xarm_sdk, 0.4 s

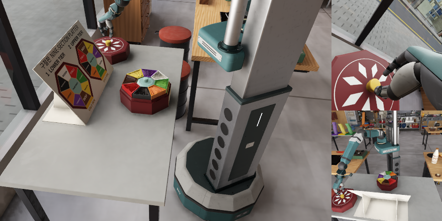R 620 482 127, -1 -2 -100, 76 65 -2, 16, tips 15 25 125, 15 69 126, 7 43 74. Base. Camera -759 750 793, 68 -32 -67, -40 -92 3
arm.set_servo_cartesian([619.6, 482.3, 127.2, -178.9, 0.8, 130.7])
arm.set_gripper_position(145)
arm.move_thumb(15.0, 25.0, 124.8)
arm.move_index(15.5, 69.2, 125.6)
arm.move_middle(6.7, 43.5, 74.0)
base.move(0.0, 0.0, 0.0)

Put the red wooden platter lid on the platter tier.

arm.set_servo_cartesian([624.6, 480.6, 123.6, -179.3, 0.8, 130.5])
arm.set_gripper_position(144)
arm.move_thumb(14.9, 25.0, 124.9)
arm.move_index(15.4, 68.6, 125.6)
arm.move_middle(6.6, 43.5, 74.2)
base.move(0.3, 0.0, 0.0)
